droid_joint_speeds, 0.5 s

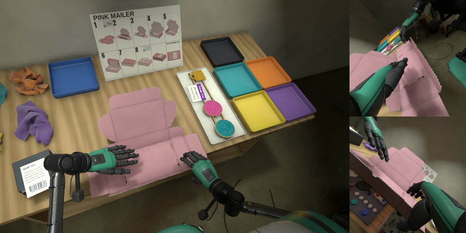R joints -14 59 -33 138 -33 -44 74, 375 -141 847, 48 12 -87, 84 21 49, 78, tips 15 1 124, 21 93 125, 4 93 125, -13 93 122, -28 95 107. L joints 24 24 -12 101 65 -94 -59, 452 141 860, 1 -6 -100, -10 99 -6, 28, tips 55 -104 74, 26 -141 101, 4 -153 102, -17 -145 97, -40 -122 86. Torso joints 272. Base. Camera 182 103 1654, 45 -29 -84, -35 -93 13

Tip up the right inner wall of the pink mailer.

[-0.74, 0.16, 0.67, -0.21, -1.36, 0.48, 1.36, 0.19, 0.000, 0.000, 0.000, 0.000, 0.000, 0.000, 0.000, 0.000, 0.000, 0.000, 0.000, 0.000, 0.000, 0.000, 0.000, 0.05, -0.27, -0.30, -0.12, -0.18, 0.16, 0.13, 0.71, 0.000, 0.000, 0.000, 0.000, 0.000, 0.000, 0.000, 0.000, 0.000, 0.000, 0.000, 0.000, 0.000, 0.000, 0.000, -0.003, 0.000, 0.000, 0.000]
